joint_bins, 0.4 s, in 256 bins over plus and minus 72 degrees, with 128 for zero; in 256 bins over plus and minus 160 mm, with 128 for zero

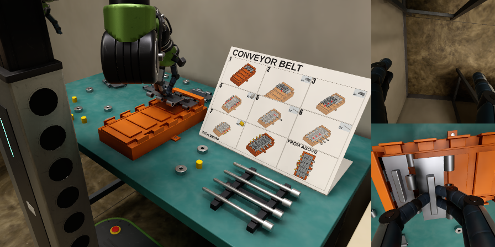R joints -42 -24 119 -26 -68 -134, 304 -70 961, -6 0 -100, -100 1 6, 6, tips 0 -13 145, 12 10 147, -12 10 146. L joints 61 33 62 -37 -112 -70, 292 726 1024, 0 0 -100, -100 0 0, 126, tips 0 75 145, 12 -74 147, -12 -74 147. Torso joints 812. Base. Camera -366 -756 1379, 65 58 -50, 67 -75 0

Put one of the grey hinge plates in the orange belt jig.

129 128 125 128 133 128 0 128 128 128 128 128 128 128 128 128 128 128 129 128 128 128 255 128 128 128 128 128 128 128 128 128 128 128 128 128
